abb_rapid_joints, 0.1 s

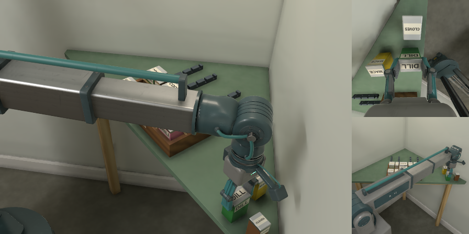R joints 5 90 173 175 0 -90 42, 854 -68 67, 0 0 -100, -73 -69 0, 49. Torso joints 630. Camera 782 -543 711, -11 74 -66, 99 14 0
MoveAbsJ [4.9,89.6,172.6,174.6,0.2,-89.6,41.6], vmax, fine, tool0;
g_MoveTo 49.3;
Set_torso [630.0];

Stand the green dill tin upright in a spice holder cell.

MoveAbsJ [4.9,89.6,172.6,174.6,0.2,-89.6,41.7], vmax, fine, tool0;
g_MoveTo 39.1;
